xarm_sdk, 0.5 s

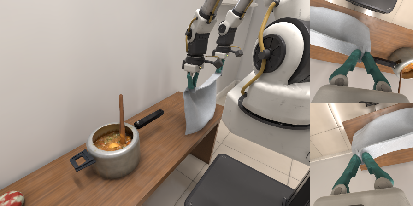R 341 -269 236, 0 0 -100, 0 100 0, 3. L 342 -4 236, -1 1 -100, -1 100 1, 3. Camera 54 533 488, 59 -64 -49, -74 -67 -1
right.set_servo_cartesian([341.0, -269.5, 236.0, -179.9, -0.2, 179.9])
right.set_gripper_position(40)
left.set_servo_cartesian([341.7, -4.2, 235.9, 179.7, -0.5, -179.6])
left.set_gripper_position(33)

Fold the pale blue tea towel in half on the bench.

right.set_servo_cartesian([444.8, -269.8, 172.6, -179.8, 0.0, 179.9])
right.set_gripper_position(56)
left.set_servo_cartesian([446.0, -4.2, 172.1, 179.9, 0.0, -179.6])
left.set_gripper_position(0)
